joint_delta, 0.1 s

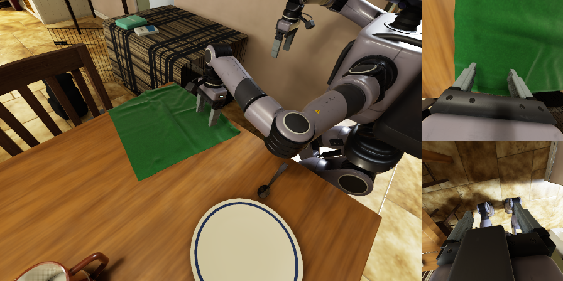R joints 103 6 -85 86 103 -97 81, 403 18 889, 0 0 -100, 0 -100 0, 94. L joints 59 81 -50 102 -101 100 94, 392 494 809, 4 13 -99, 97 -24 1, 70. Torso joints 207. Camera 40 888 1278, 42 -51 -75, -73 -68 6

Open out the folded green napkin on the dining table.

L479502495475537468483506
